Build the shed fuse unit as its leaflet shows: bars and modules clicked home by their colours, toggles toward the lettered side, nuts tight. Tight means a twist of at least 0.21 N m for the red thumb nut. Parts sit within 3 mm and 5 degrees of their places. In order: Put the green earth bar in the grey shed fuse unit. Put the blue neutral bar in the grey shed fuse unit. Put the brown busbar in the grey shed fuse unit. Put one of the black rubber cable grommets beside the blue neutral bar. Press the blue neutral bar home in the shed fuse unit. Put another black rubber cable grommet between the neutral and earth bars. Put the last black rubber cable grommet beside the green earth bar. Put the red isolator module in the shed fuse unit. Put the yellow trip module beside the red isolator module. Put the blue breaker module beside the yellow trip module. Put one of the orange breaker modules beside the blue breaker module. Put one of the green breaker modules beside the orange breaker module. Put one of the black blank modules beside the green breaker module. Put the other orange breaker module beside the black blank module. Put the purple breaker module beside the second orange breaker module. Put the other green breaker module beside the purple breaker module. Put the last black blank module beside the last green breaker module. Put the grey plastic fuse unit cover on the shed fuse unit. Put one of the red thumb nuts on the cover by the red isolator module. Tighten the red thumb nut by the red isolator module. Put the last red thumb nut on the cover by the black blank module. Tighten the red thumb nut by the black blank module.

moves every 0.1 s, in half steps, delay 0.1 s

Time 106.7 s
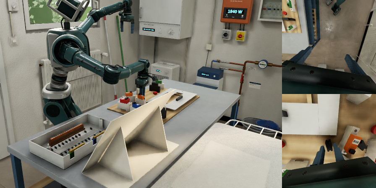C520 R508652645501600500468501405031e466596582 L476563776498600499430499571110e407535793

R500520500502500499496
hold
hold
hold
R500500500500500500481
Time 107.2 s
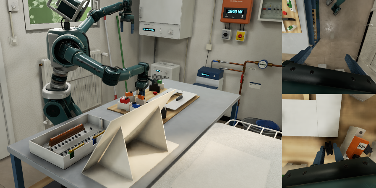C520 R508654645501600501468501405027e466597581 L476563776498600499430499571110e407535793

hold
hold
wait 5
R500492500
R500480500
R500460500
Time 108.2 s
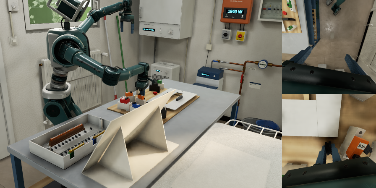C520 R508653645501600501468501405017e466596581 L476563776498600499430499571110e407535793

R500444500
R500428500
R499424498
R498430488498496501500
R492446473498490501500
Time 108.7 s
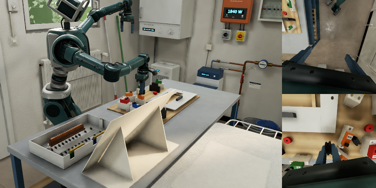C520 R508637645502600501468502405017e467590580 L476563776498600499430499571110e407535793

R485464448500482500500
R478482425500476500500
R474494407500472500500
R469500396501468502500
R470500392501466502500
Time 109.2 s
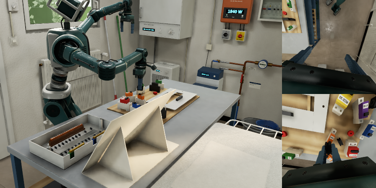C520 R502630627502600501487501401017e456586564 L476563776498600499430499572110e407535793

R470500392500466500500
R471502395498466501500
R471500395498464501500
R470500394500464500500
R470500392500466500500
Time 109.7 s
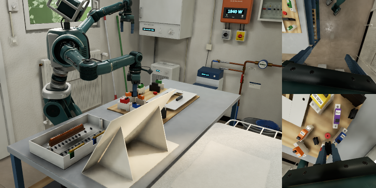C520 R494630599501600501519501402017e435580548 L476563776498600499430499571110e407535793

R470502392500466500500
R470502394500466500500
R469500394498464501500
R469498394498464501500
R469498394500466500500
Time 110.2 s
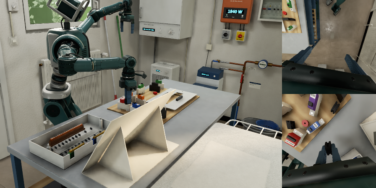C520 R485630571501600501548501412017e416572541 L476563776498600499430499571110e407535793

R468500392500466500500
R468500392500464500500
R471500395500464500500
R474500397498466501500
R474504403498468501500e478496500
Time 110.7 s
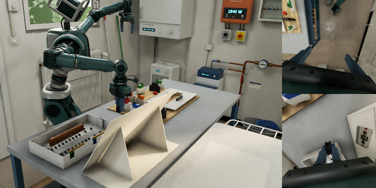C520 R477630543500600502573501432017e403566540 L476563776498600499430499571110e407535793

R477510423500476500500
R483516444500482500500
R491526469498490501500
R498534488
R502534499500498500500
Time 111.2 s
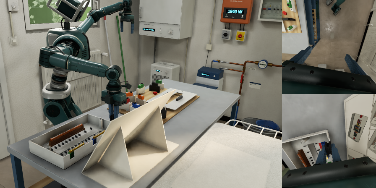C520 R473635527500600502583501445017e402566540 L476563776498600499430499572110e407536793

R500530500
R500520500
R500512500
hold
hold
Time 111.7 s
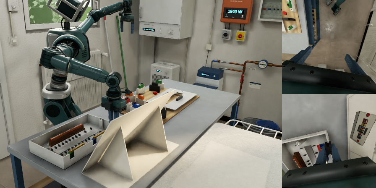C520 R473641527499600502584501445017e403566540 L476563776498600499430499571110e407536793

R500500500
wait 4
R500502500
hold
R499504503
R499506503
R499506503
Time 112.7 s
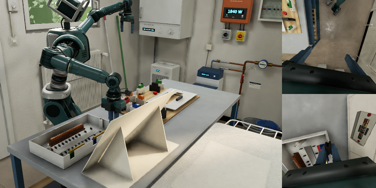C520 R473641527499600502584501445017e403566540 L476563776498600499430499571110e407536793

R500506500
R500508500
R500508500
R500508500
R500508500
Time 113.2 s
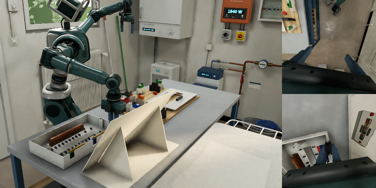C520 R473643527500600502584501445017e404567540 L476563776498600499430499571110e407536793

R500506500
R500504500
hold
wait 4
R501502502
R501504502
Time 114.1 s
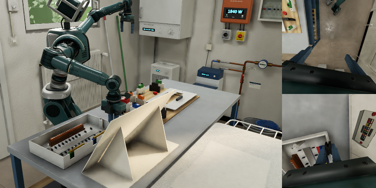C520 R473644527500600502584501445017e404567540 L476563776498600499430499571110e407536793

R500508500
R500510500
R500514500
R500516500
R500516500
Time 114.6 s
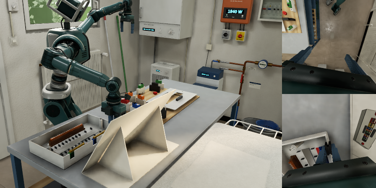C520 R473647527499600502584501445017e405567540 L476563776498600499430499571110e407536793

R500516500
R500514500
R500512500
R500512500
R502514499
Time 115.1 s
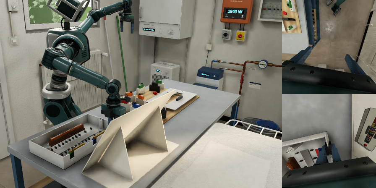C520 R473649527500600501584501445017e405567540 L475563776498600499430500572110e407536793

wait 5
R500512500
R500508500
R500506500
R500502500
R500500500
hold
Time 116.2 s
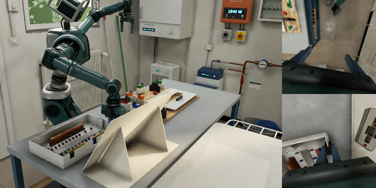C520 R473649527499600502584501445017e405567540 L476563776498600499430499571110e407536793

R502498499
hold
hold
hold
R500502500
R500504500
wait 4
R500500500
R500498500
R501496502
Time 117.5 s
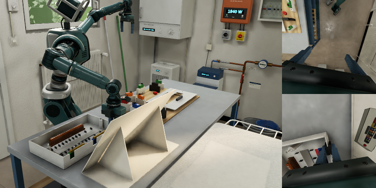C520 R473649527499600502584501445017e405567540 L476563776498600499430499571110e407536793

hold
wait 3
R500502500
R500506500
R500510500
R500510500
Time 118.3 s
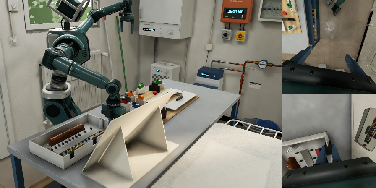C520 R473649527500600502584501445017e405567540 L476563776498600499430499571110e407536793

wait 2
R500508500
R500506500
R500504500
R500500500
hold
R500498500
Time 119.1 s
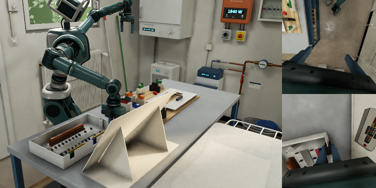C520 R473649527499600502584501445017e405567540 L476563776498600499430499571110e407536793

hold
hold
R500498500
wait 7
R500502500
R500506500
R500508500
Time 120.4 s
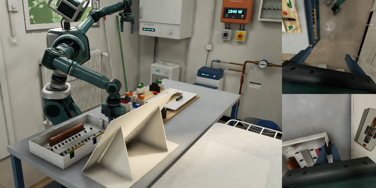C520 R473649527500600502584501445017e405567540 L476563776498600499430499571110e407536793

R500510500
R500514500
R500516500
hold
hold
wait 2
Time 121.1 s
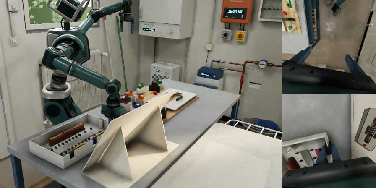C520 R473649527500600501584501445017e406567540 L475563776498600499430500571110e407536793

R500512500
R500508500
R500506500
R500504500500498500515
R500502500500498500509
R500502500500500500500
hold
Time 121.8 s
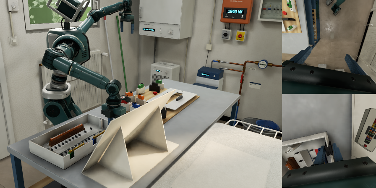C520 R473649527500600502584501446026e405567540 L476563776498600499430499571110e407536793

hold
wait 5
R500498500
R500498500500500500483
hold
hold
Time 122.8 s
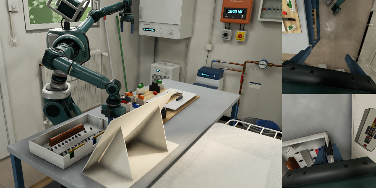C520 R473649527500600502584501445018e405567540 L476563776498600499430499571110e407536793

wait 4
R500502500
R500504500
R500508500
R500512500
R500514500
R500516500
hold
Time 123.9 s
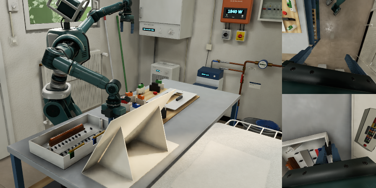C520 R473649527500600501584501445017e406567540 L475563776498600499430500571110e407536793

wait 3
R500514500
R500510500
R500506500
R501504502
hold
hold
R500502500500500500509
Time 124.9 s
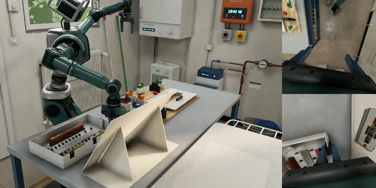C520 R473649527500600501584501445017e405567540 L476563776498600499430499572110e407536793

hold
R500500500
R500500500500500500509
hold
R500498500
R500496500
R500494500
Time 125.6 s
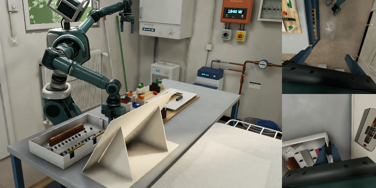C520 R473649527500600501584501445018e405567540 L476563776498600499430499571110e407536793

R500494500
R500494500
hold
R500498500
hold
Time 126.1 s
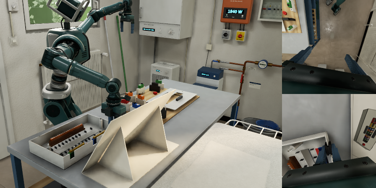C520 R473648527500600501584501445018e405567540 L476563776498600499430499571110e407536793

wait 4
R500502500500500500490
R500504500
R500508500
R501508502
R500508500
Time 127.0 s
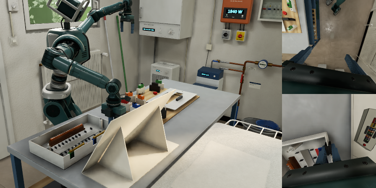C520 R473649527500600501584501445017e405567540 L476563776498600499430499571110e407536793

R500508500
hold
R500506500
R500504500
R500502500
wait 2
R500502500500500500514
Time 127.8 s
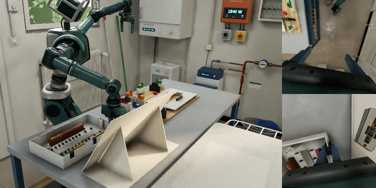C520 R473649527500600501584501445017e405567540 L476563776498600499430499571110e407536793

R500502500500500500509
hold
hold
R500496500
R500492500
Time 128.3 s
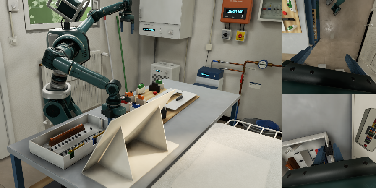C520 R473649527500600501584501445026e405567540 L476563776498600499430499571110e407536793

R500484500
R500474500
R495470498
R489474493e482498498
R473482485
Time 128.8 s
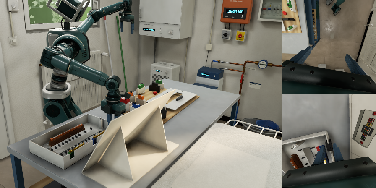C520 R472643527500600501584501445026e403566540 L476563776498600499430499572110e407535793

R454492475
R439500469
R442500471
R454506475
R470514483
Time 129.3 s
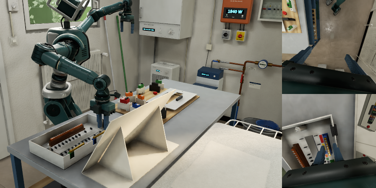C520 R459643520500600501584501445026e393562541 L476563776498600499430499571110e407535793

R486524492
R495534498
R500538500
R500536500
R500528500
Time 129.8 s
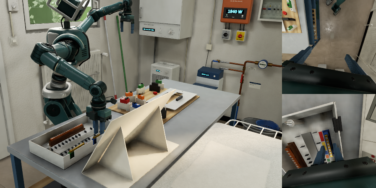C520 R457651519500600501584501445026e395562540 L476563776498600499430499571110e407535793

R501518502
R500508500
R500502500
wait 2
R500500500500500500481
hold
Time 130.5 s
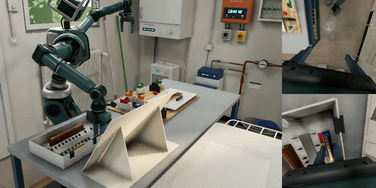C520 R457653519500600501584501445026e396563540 L476563776498600499430499571110e407535793

hold
hold
R500500500
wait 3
R500502500
R500504500
R500508500
R499512498
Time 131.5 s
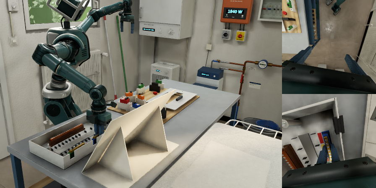C520 R457653519500600501584501445013e396563540 L476563776498600499430499571110e407535793

R499514498
hold
R500516500
hold
R500514500
R500512500
R500508500
R499504498
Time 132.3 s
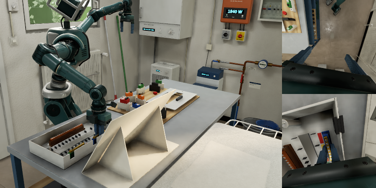C520 R457653519500600501584501445013e396563540 L476563776498600499430499571110e407535793

R499502498
R500500500
hold
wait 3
R500500500500500500509
hold
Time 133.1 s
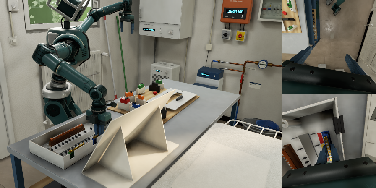C520 R457653519500600501584501445013e396563540 L476563776498600499430499571110e407535793

hold
R500498500
R500498500500500500509
R500496500
R500494500
R500492500
R500490500
hold
R500498500
